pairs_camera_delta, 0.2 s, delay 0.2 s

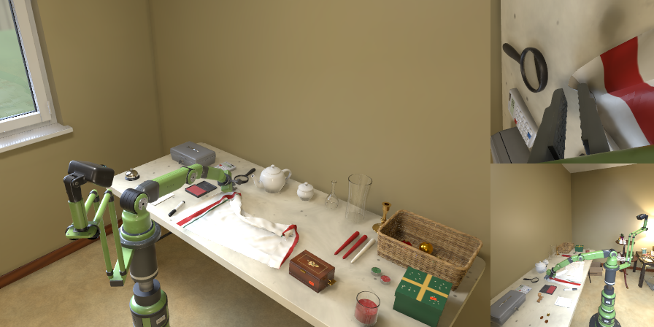R -61 133 2247, 34 33 88, 6 93 -37, 16. Camera 1153, 0 -89 -45

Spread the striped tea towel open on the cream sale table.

position x=-6 y=-35 z=-52 rotation rx=-5.1 ry=-1.6 rz=+2.1 grip=+35
